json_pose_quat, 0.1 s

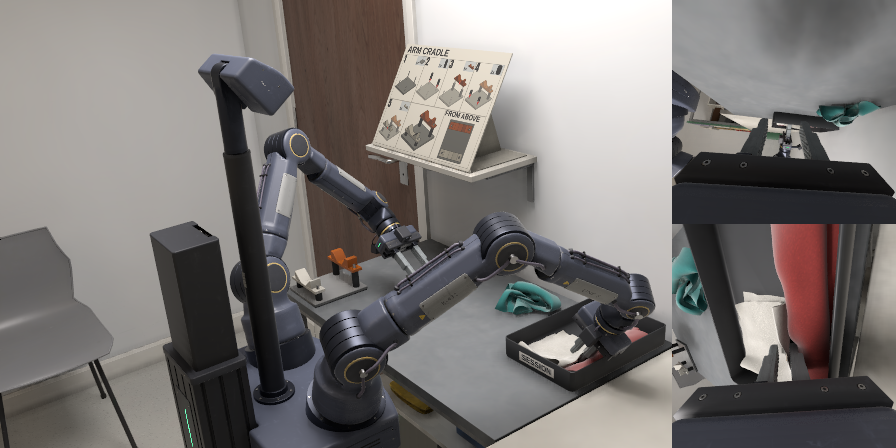R 564 -301 32, 0 57 -82, 1 -82 -57, 15. L 483 155 106, 5 -81 -58, 100 8 -2, 44. Base. Camera -540 -1269 913, 46 82 -35, 85 -52 -11
{"right": {"position": [0.564, -0.301, 0.032], "rotation": [0.300, -0.954, -0.004, 0.001], "gripper": 0.015}, "left": {"position": [0.483, 0.155, 0.106], "rotation": [0.331, 0.601, 0.654, -0.319], "gripper": 0.044}, "base": [0.000, 0.000, 0.000]}

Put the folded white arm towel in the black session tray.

{"right": {"position": [0.564, -0.302, 0.033]}, "left": {"position": [0.494, 0.142, 0.100], "rotation": [0.336, 0.584, 0.668, -0.315]}}
